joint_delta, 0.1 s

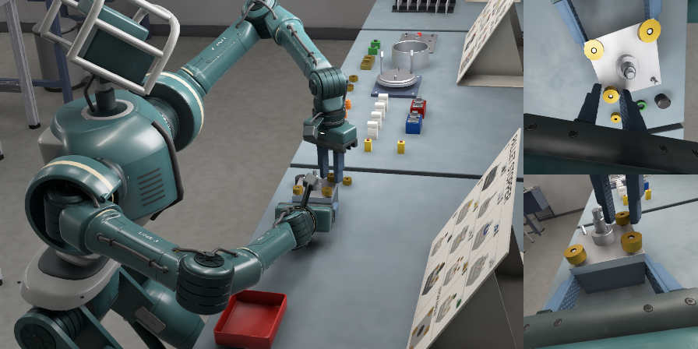R joints 82 25 -101 103 -34 13 -69, 398 143 26, -4 96 -29, 100 4 0, 84. L joints -46 138 51 109 118 -75 114, 426 204 74, 0 0 -100, -88 47 0, 28. Torso joints 280. Base. Camera 796 -1417 943, -27 84 -46, 96 27 -7

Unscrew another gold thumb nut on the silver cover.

R498501502500500500499490 L476486533500482480231500 B500500500
